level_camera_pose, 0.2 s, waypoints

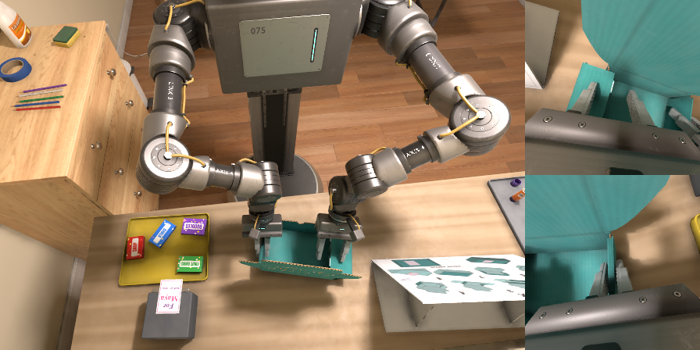R -27 897 248, -1 85 -53, -100 -3 -3, 14. L 164 852 225, -13 82 -56, -99 -12 6, 55. Base. Camera 1775, -3 87 49, 100 3 0
R493724312499585447400497497014 L541713306487582444401488506055 B500500500

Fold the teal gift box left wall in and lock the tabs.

R493725312501585447400498495007 L541713306486582445401488506054
